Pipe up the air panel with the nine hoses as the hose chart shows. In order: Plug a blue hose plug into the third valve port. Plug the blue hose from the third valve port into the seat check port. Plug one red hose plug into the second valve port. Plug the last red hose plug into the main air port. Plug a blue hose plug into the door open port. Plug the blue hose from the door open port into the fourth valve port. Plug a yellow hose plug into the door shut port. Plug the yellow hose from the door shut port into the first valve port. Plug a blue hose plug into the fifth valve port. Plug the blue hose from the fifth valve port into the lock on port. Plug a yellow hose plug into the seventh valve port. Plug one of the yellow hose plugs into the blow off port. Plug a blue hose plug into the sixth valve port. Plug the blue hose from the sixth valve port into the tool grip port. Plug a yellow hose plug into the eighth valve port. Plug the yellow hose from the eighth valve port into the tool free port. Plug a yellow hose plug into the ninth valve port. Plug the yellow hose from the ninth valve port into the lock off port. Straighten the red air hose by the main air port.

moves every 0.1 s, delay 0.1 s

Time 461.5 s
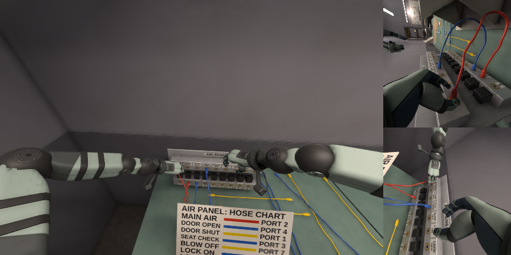C534 R542605330503597525425486565036t512515604i520563605m506564605r492534555e608537258 L483638351509578562401505509017t512481604i513440605m506463562r492466556e407559293

R500500499501499499500 L497477484500499500500
R500501500501499499500 L495475484499494499500
R500501501502499499500 L492476485497489498500
R501501502502499498500 L489477488496486497500
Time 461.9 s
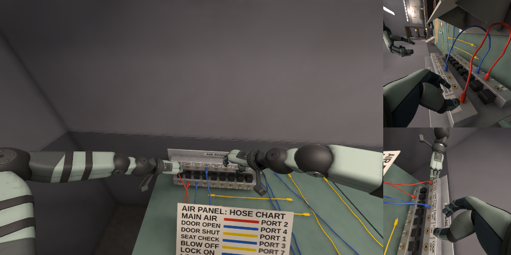C534 R542606331504596526424486563036t512515604i520563605m506564605r492534555e608538259 L481628345507579561400506503017t512481604i513440605m506463562r492466556e401553285

R501501502502499498500 L488479489496486496500
R500502501502499498500 L486481490497486496500
R500502501502499499500 L485482491497485496500
R500501501502498499500 L486482492497485497500
